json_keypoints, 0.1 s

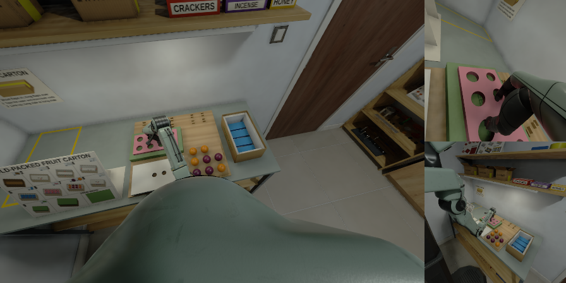R 650 238 65, 1 0 -100, 72 70 1, 25, tips 20 25 149, 20 85 150, 8 52 82, -13 49 74. Base. Head -12 57. Camera 98 -14 813, 53 -11 -84, -20 -98 0
{"arm": {"points": [648.6, 238.1, 185.0, 633.8, 222.5, 64.9, 665.9, 253.8, 65.2], "thumb": [19.6, 24.6, 148.6], "index": [19.9, 84.7, 149.8], "middle": [7.8, 52.4, 81.9], "ring": [-13.4, 48.5, 73.7]}, "base": [0.0, 0.0, 0.000], "head": [-0.203, 1.000]}

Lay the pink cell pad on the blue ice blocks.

{"arm": {"points": [648.6, 237.9, 183.9, 633.6, 222.1, 63.7, 666.1, 253.8, 64.1], "thumb": [19.6, 25.3, 148.5], "index": [19.8, 82.5, 149.9], "middle": [7.8, 52.4, 83.3], "ring": [-13.4, 49.5, 74.2]}, "head": [-0.205, 0.999]}
